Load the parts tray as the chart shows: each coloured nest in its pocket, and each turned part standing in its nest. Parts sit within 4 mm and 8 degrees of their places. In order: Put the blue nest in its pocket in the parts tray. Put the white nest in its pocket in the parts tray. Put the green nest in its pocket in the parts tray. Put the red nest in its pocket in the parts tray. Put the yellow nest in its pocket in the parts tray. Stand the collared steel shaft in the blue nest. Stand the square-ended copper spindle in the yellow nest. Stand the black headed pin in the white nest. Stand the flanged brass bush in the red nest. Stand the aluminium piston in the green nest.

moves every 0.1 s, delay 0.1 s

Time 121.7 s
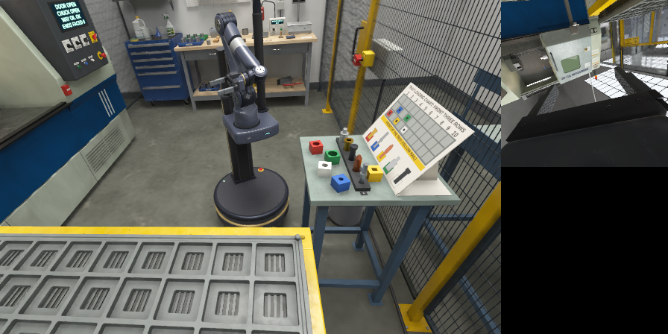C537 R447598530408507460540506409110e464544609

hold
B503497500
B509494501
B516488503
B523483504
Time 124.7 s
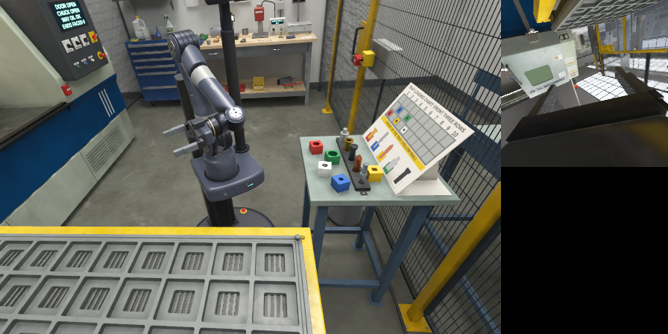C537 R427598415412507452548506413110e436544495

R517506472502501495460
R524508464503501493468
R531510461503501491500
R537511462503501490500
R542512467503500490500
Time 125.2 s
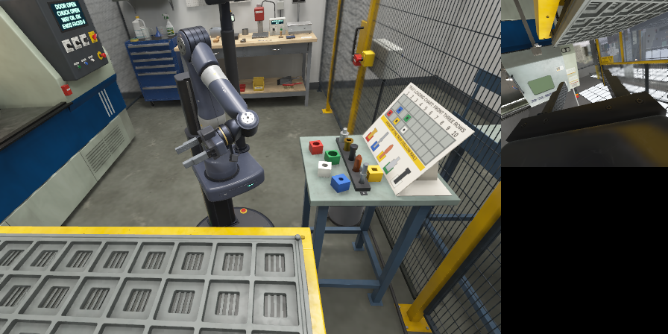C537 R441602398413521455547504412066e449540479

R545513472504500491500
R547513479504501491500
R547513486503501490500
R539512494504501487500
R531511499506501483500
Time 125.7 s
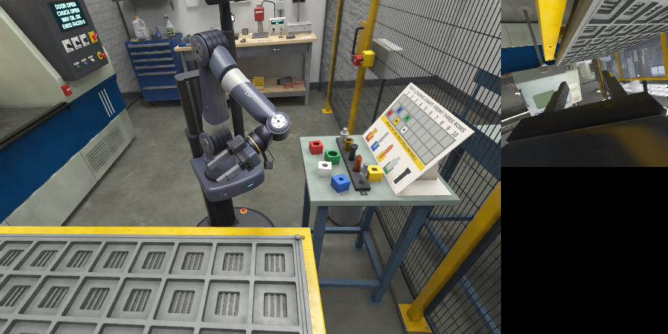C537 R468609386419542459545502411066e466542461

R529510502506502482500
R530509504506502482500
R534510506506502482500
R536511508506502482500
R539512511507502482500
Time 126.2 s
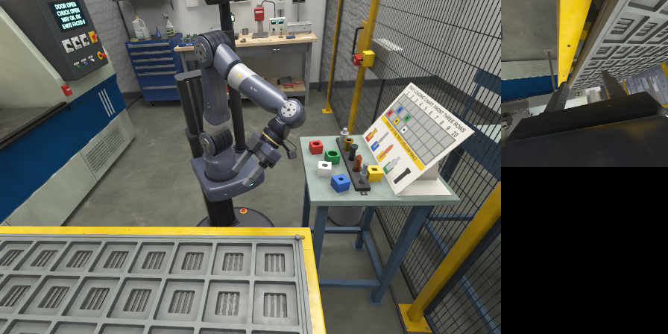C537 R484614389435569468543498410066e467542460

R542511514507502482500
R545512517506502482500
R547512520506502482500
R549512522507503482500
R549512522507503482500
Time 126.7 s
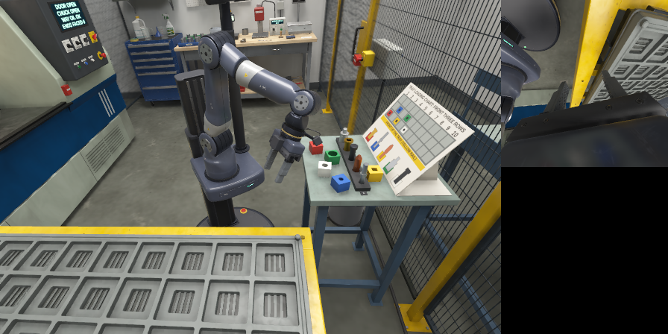C537 R509621398460590480539497408066e470543459

R551513522506502482500
R549512522506502482500
R548511521507502482500
R547510520507502482500
R542509518507503482500
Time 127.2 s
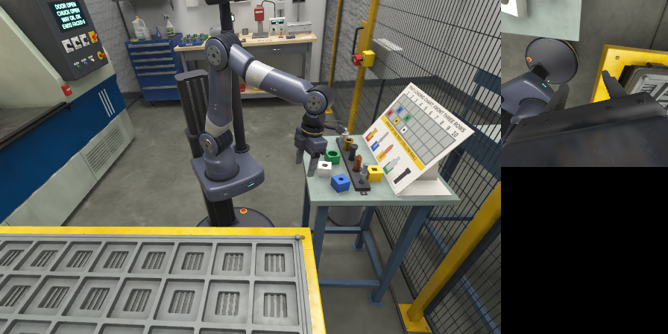C537 R539628412495600496534498406066e476544458

R535507515506502482500
R530506513506502481500
R526505512506502482500
R526505511506502484500
R528507512505502487500
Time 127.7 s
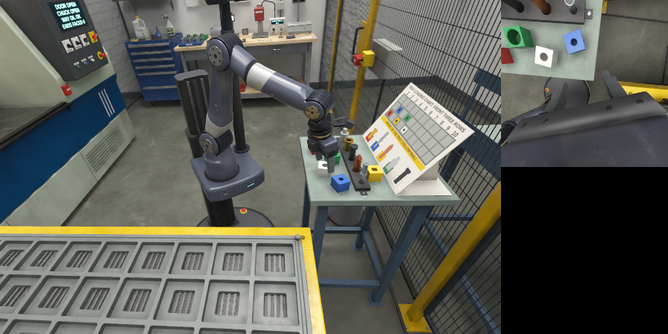C537 R556631420526596508530499404066e477544458

R531510514503501492500
R532512515
R525513511
R515511507
R506506503
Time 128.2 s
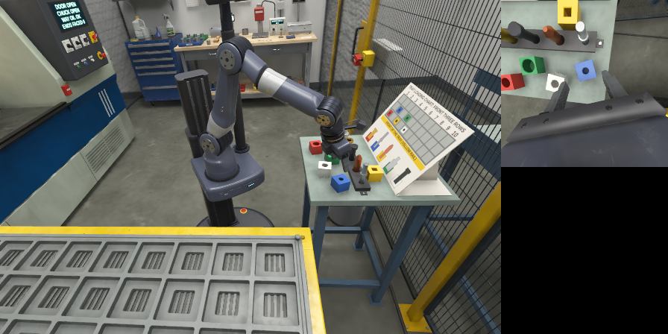C537 R571637426533594510529500404066e485547456

R501502501
hold
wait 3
R498498500
hold
R498498500
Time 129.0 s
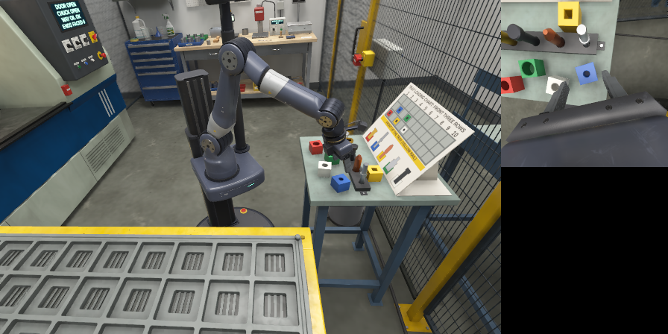C537 R571638426533594510529500404066e486548456

R498499500
hold
hold
R502508501
R504518502500499500500
R505523502
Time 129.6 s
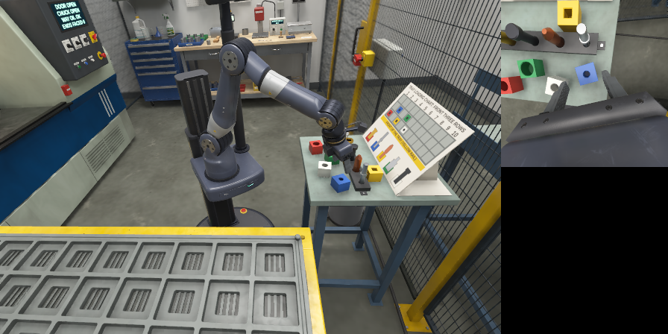C537 R572640427533594510529500404066e486548456

R505522501500499500500
R503519501
R500518501
R498521500
R498524500500500500497
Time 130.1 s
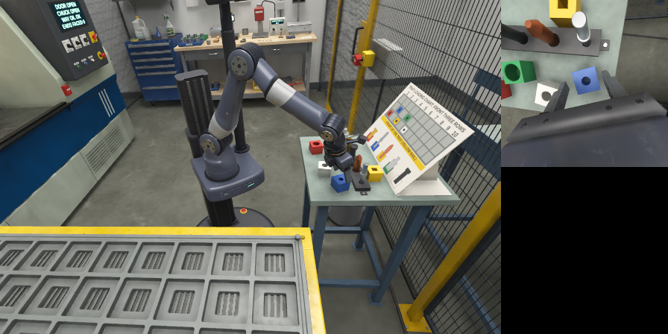C537 R574652427533594511530500405066e493551453

R499523500500500500497
R499518500
R498509500
R498503500
hold
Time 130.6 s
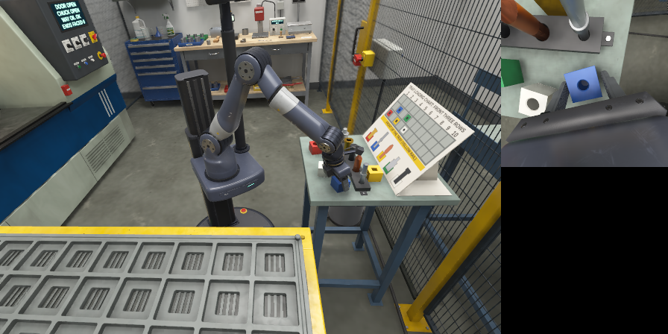C537 R574661427532594511530500405063e497554451

R499499500500500500460
R499498500500500500460
R499499500500500499460
R499499500500500499490
R499499500500500500490
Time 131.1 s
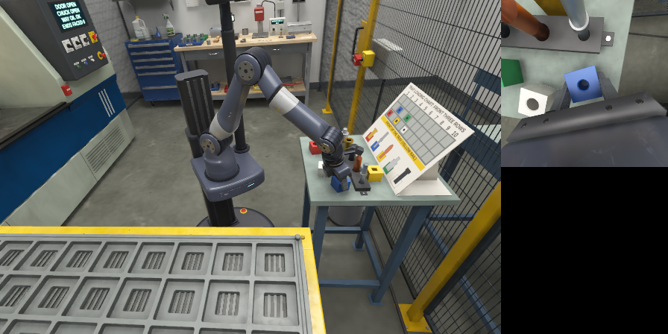C537 R574661427533594511531500405050e497554451

R499499500500500500490
hold
hold
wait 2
R499489500
R499478500
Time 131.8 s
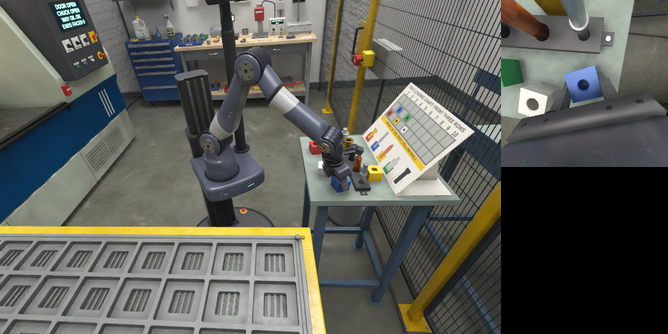C537 R574661427533594511531500405050e497554451

R497465498
R494456494
R485454486
R478459478500501500500
R476470474500505500500
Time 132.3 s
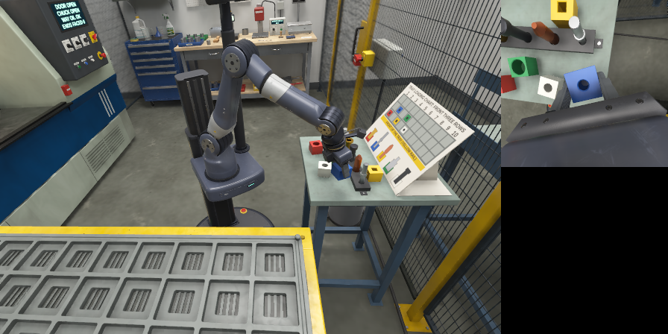C537 R568639421533594510530500405050e485548454

R477482476500511500500
R480490479500515500500
R481493480500518500500
R479495478500519501500
R476495474500519501500
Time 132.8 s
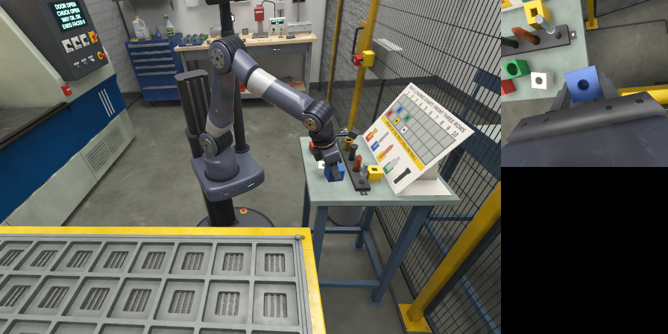C537 R558633409534594501501501400050e477545455

R471497469500519500500
R466498465499519500500
R464498464499519500500
R464499463500519500500
R463499462500519501500
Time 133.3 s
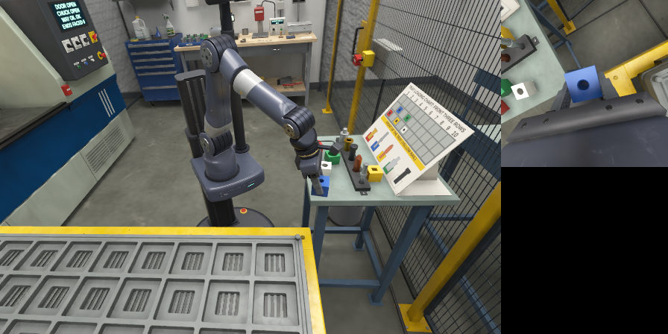C537 R540632389533594489466501406050e471544453

R464499463500519501500
R464499464499519500500
R463499463499519500500
R463499464500519501500
R464499464500518501500
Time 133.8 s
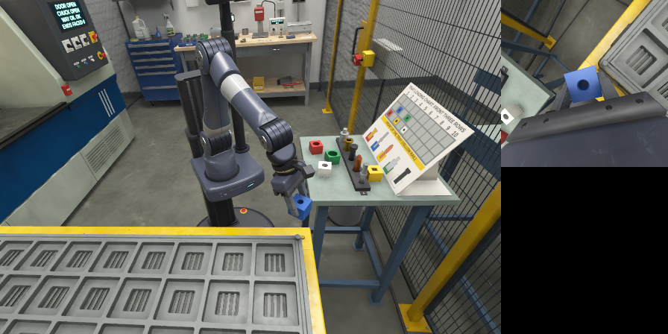C537 R523632370527594479437501422050e468544449

R464499464499519500500
R463499463499519500500
R463499464500519500500
R463499464500519501500
R466499467499519501500
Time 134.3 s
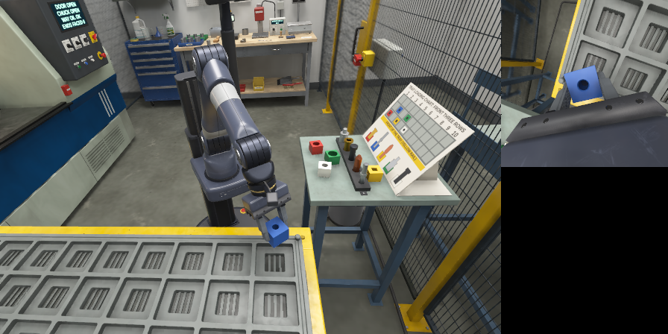C537 R504632350518594471414501450050e466547440

R468499469500519500500
R471499473500519500500
R475500477499519501500
R479500481499519501500
R481500483500518500500
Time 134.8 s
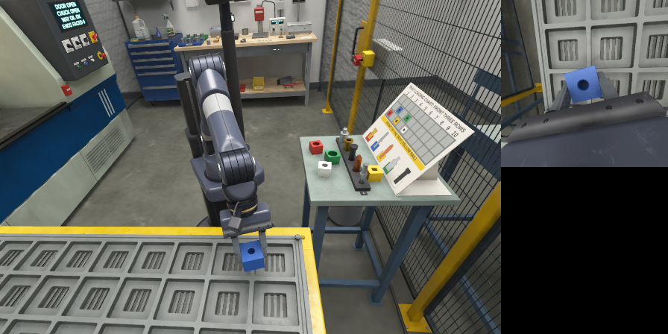C537 R489632334505594466401500484050e465551431

R481499483500516500500
R479500481500514500500
R475502477500508500500
R473504475
R477506479
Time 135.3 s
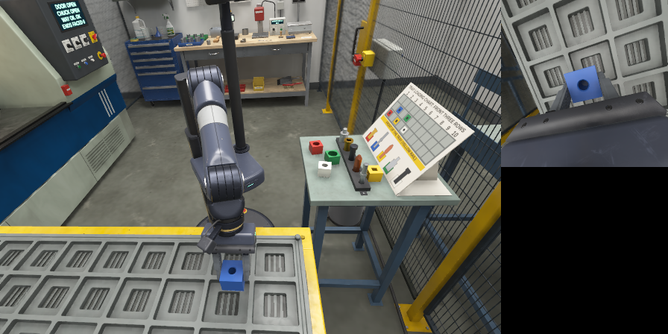C537 R477633322498594467400500507050e464557422

R485507486
R493504494
hold
hold
hold
hold
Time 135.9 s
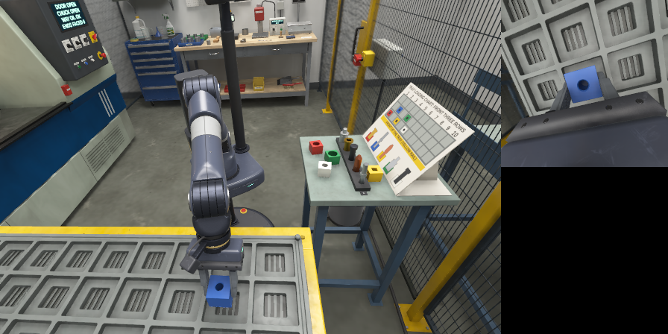C537 R472635316498594466400500507050e462561416

hold
R501498502
hold
R500499502
hold
hold
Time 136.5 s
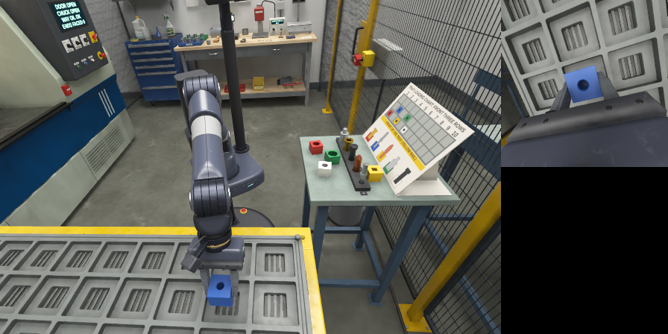C537 R472635317498594466400500507050e462561416

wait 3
R500506502499500500500
R501514503498500501500
R501520504
R501521504499499500500
R501519503499499500500
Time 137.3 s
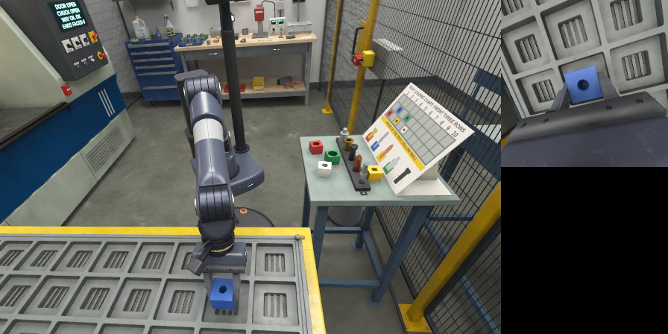C537 R473644317497593464400500506050e462561416

R500515502
R499512502
R499508501
hold
R500500501
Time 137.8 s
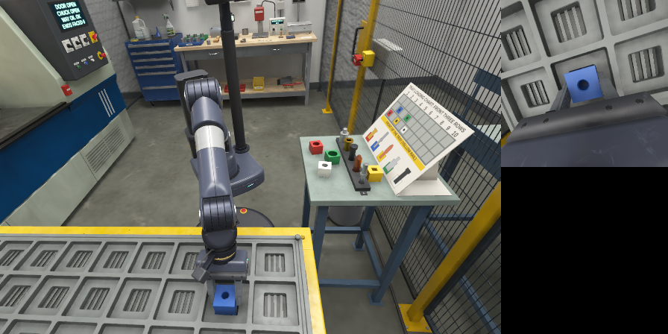C537 R473650318497593464400499506050e463562414

hold
hold
R500500501500500500513
hold
hold
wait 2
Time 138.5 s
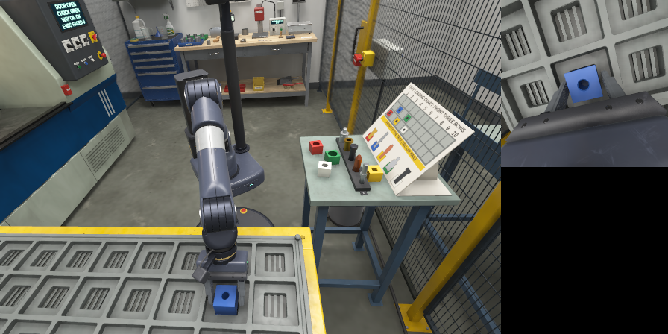C537 R473650318497593464400499506063e463562414

hold
R499490501
R499480501
R499468500
R501459502
R510461514
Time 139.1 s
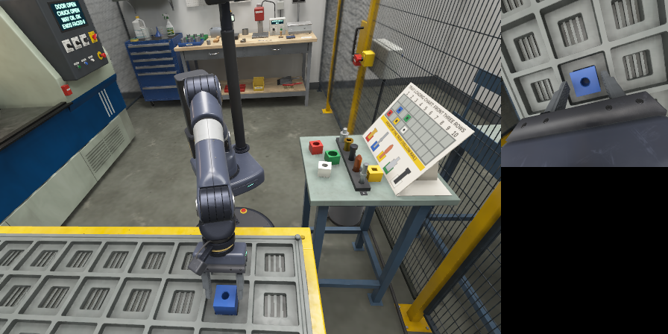C537 R473637318497593464400499506063e462559418

R519468526500499500515
R523480532500494500500
R524490534500488500500
R527497537501484500500
R530499541501483500500
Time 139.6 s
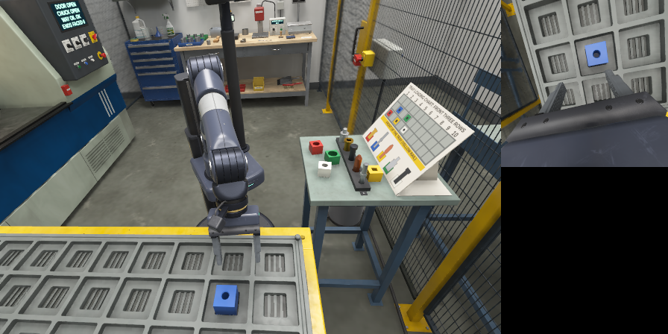C537 R485628335503593464400499490078e464550433

R531501543501484500500
R531502544501486500500
R531502544501487500500
R531502544501487500500
R532502545501486500500
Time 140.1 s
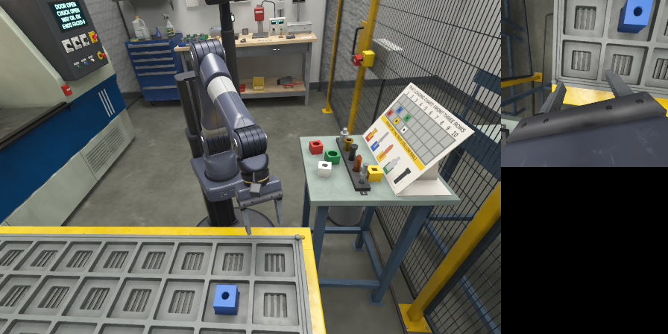C537 R502630360511594467407498463078e464544449

R531502544501486500500
R531503544501487500500
R531503544501487500500
R531503545501486499500
R531502544501486499500
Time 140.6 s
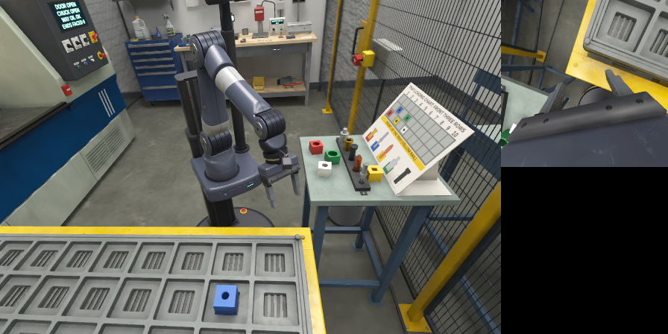C537 R517631382518594471418498443078e463541459

R531502543501487500500
R532503544501487500500
R531503544501487500500
R531503545501486500500
R531503544501486500500
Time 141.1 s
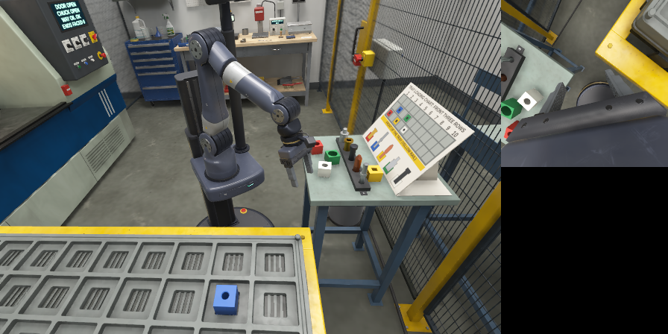C537 R534633407524594477435498424078e462541466

R530503543501486499500
R529504541502485499500
R527504538502483500500
R523504532501482500500
R519504528501483500500
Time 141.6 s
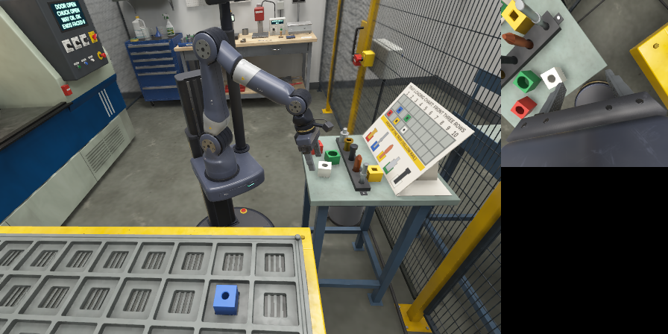C537 R549635430529595487461499408078e465541468

R519507528501489500500
R521510531501495499500
R521514531
R518518527500499500500
R512519517
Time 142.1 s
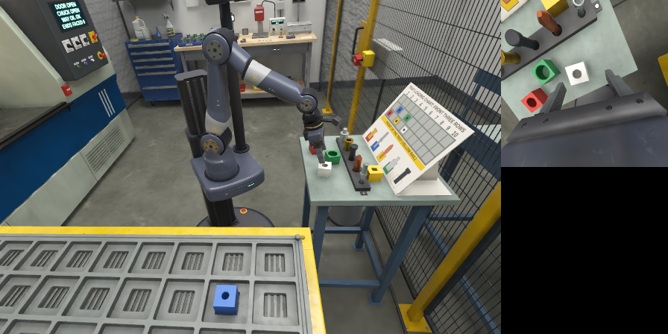C537 R560641446531595492474500403078e472542468

R505516508
R500510502
hold
hold
R499499500
hold
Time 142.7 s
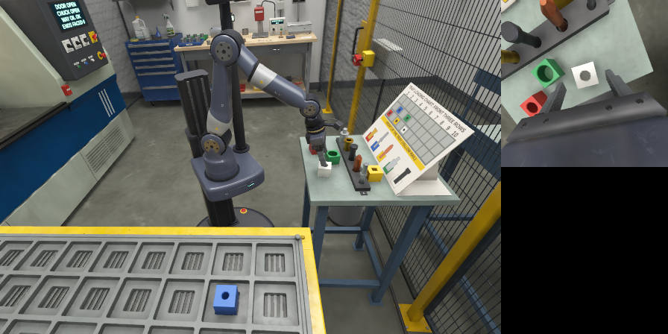C537 R562647450531595492475500403078e478543468

hold
R499499499
hold
R499500499
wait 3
R499508500
R499517500
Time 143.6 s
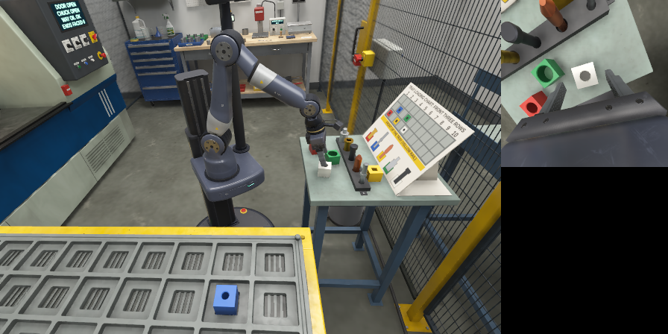C537 R562647450531595492475500403078e478543468

R499524500500499500500
R498526500500499500486
R498523499
R499518499
R499510500
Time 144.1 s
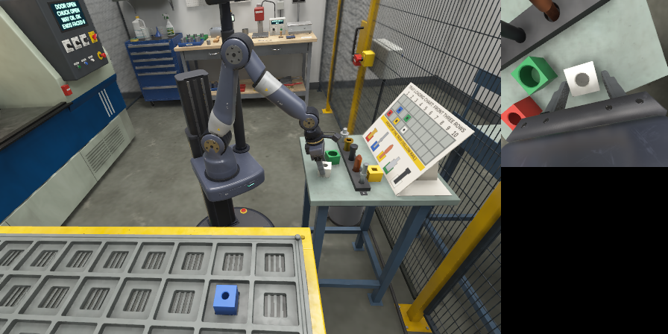C537 R562661449531595492476500403064e487547466

hold
hold
R499499500500500499460
R499499500500500499460
R499499500500500500460
R499500499500500500460
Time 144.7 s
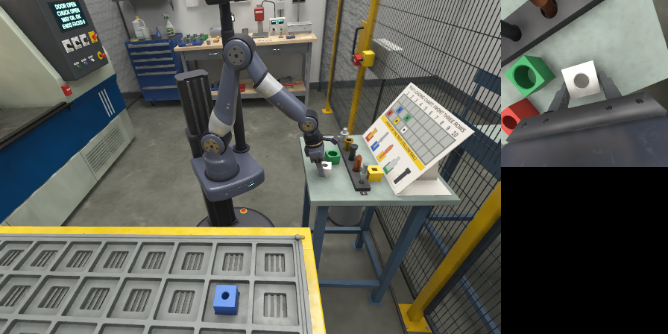C537 R562662450531595492475500403051e487547466

R499500500500500500490
R499500500500500500490
R499500500500500500490
hold
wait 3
R499490500
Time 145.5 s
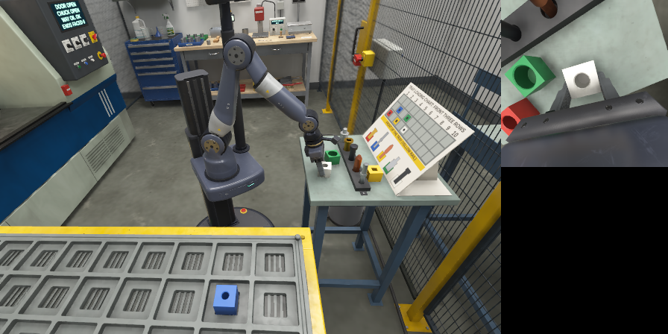C537 R562662450531595492475500403050e487547466

R499479499
R498465497
R494456494
R486454486
R478458477501501500500
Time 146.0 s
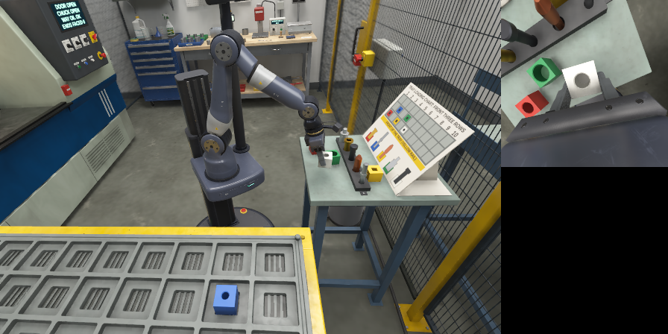C537 R559643446531595492475500403050e474542468

R471469470501507500500
R465478465500512500500
R461487461500514500500
R460493459500514500500
R459497459499513501500
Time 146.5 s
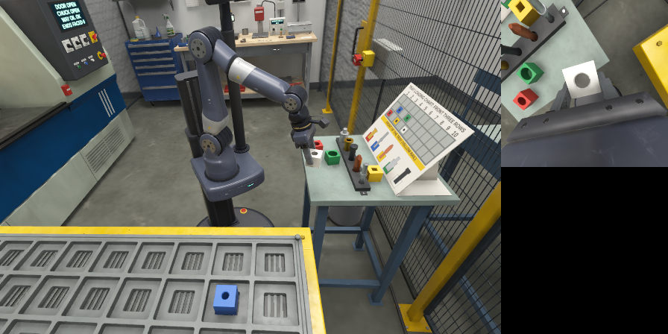C537 R543633429530595488459501409050e461540470

R458499460499512501500
R458500460500511500500
R457500460500511500500
R455501462500511501500
R454501465499511501500
